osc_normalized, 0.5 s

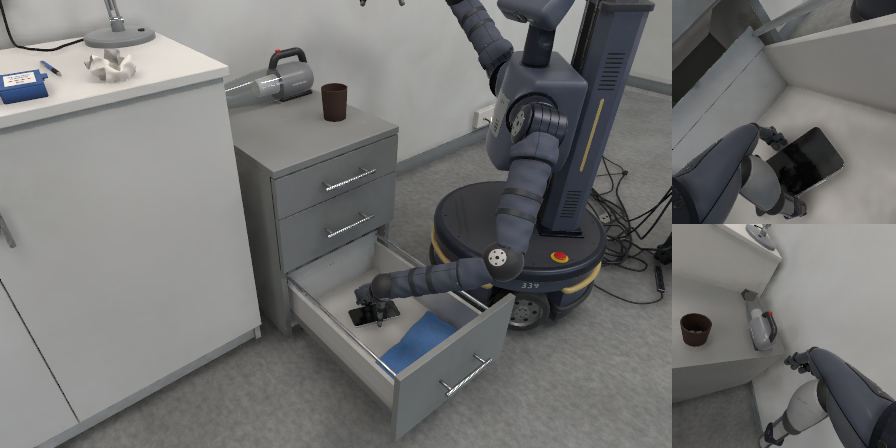R 470 -230 873, 0 0 -100, 100 0 0, 96, tips 15 -12 123, 21 106 124, 4 106 125, -13 107 122, -28 104 102. L 449 291 88, 0 0 -100, -42 91 0, 81, tips 15 2 124, 24 -94 126, 6 -94 125, -10 -42 56, -22 -42 51. Camera 415 1347 1140, 11 -82 -57, -99 -12 -2

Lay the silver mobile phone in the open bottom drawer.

[0.000, 0.000, 0.000, 0.000, 0.000, 0.000, -1.00, 0.000, 0.000, 0.000, 0.000, 0.000, 0.000, 0.000, 0.000, 0.000, 0.000, 0.000, 0.000, 0.000, 0.000, 0.000, 0.000, 0.000, 0.000, 0.000, 0.000, 0.000, -0.91, 0.000, 0.000, 0.000, 0.000, 0.000, 0.000, 0.001, 0.004, 0.001, 0.001, 0.001, 0.025, -0.002, 0.014, 0.044]
